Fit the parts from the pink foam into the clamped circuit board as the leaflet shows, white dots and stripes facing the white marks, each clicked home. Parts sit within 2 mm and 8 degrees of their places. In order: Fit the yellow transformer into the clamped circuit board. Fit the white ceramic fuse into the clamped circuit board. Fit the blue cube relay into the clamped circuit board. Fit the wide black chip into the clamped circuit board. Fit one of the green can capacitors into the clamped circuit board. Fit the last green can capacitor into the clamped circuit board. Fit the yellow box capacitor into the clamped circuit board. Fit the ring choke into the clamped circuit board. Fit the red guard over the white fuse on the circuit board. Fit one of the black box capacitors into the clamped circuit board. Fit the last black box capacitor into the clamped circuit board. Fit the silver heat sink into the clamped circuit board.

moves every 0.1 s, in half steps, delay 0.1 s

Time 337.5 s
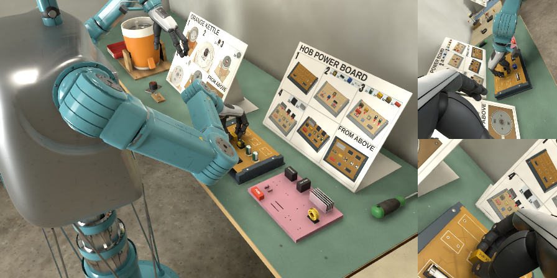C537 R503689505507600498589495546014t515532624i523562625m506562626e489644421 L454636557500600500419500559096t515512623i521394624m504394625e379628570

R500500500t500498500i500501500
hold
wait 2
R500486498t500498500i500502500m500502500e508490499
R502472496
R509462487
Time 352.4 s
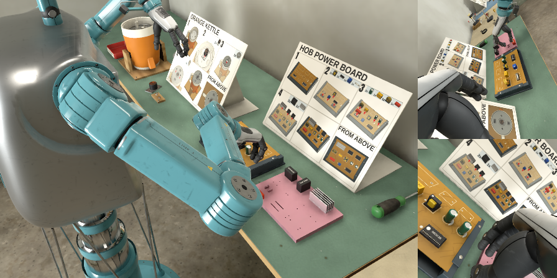C537 R513681459502600502588497548023t515528624i524566625m506566625e497632373 L454636557500600500419500559096t515512623i521394624m504394625e379628570

R517530445
R510518465
R503510484
hold
hold
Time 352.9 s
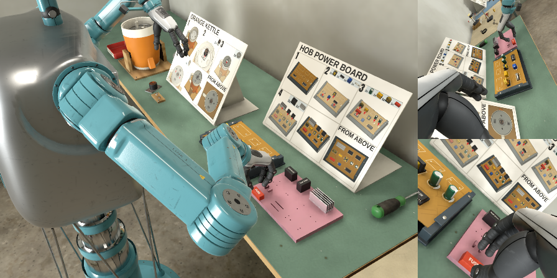C537 R516688445501600500588499547023t515528624i524566625m506566625e494627361 L454636557500600500419500559096t515512623i521394624m504394625e379628570

hold
R502504500500500502500
R502510500
R502516500
R500520500
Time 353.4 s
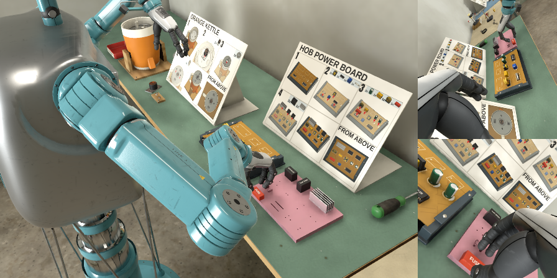C537 R516689445500600500588500547023t515528624i524566625m506566625e494627361 L454636557500600500419500559096t515512623i521394624m504394625e379628570

R500520500
R500518500
R500514500
R500510500
hold
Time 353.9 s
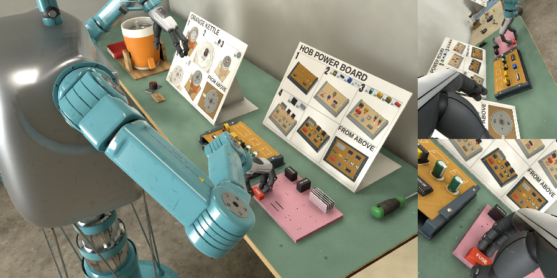C537 R516694445500600500588500547023t515528624i524566625m506566625e493629361 L454636557500600500419500559096t515512623i521394624m504394625e379628570

hold
Rt501504500i500499500m500498500
Rt501506500i500497500m500496500
Rm500496500
Rt500505500i500497500m500496500
Rt499500500i500496500m500495500
